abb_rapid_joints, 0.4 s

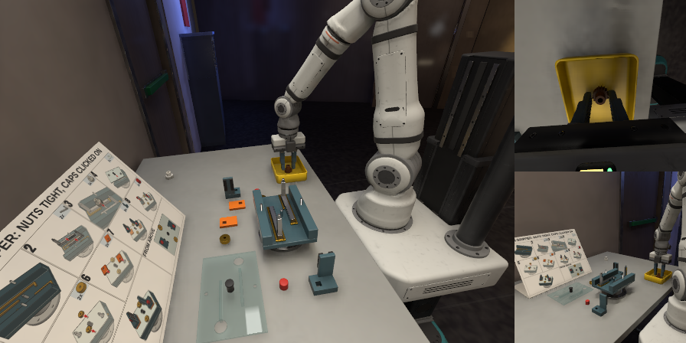R joints 49 7 136 0 38 -138, 283 -254 28, 0 0 -100, -100 1 0, 28. Torso joints 380. Base. Camera 481 508 474, -9 -86 -51, -99 14 -6
MoveAbsJ [48.7,6.7,135.9,0.0,37.7,-138.3], vmax, fine, tool0;
g_MoveTo 28.2;
Set_torso [379.8];
Set_base [0.0,0.0,0.0];

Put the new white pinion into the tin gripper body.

MoveAbsJ [48.7,5.9,135.6,0.1,38.8,-138.3], vmax, fine, tool0;
g_MoveTo 30.7;
Set_base [0.1,0.0,0.0];
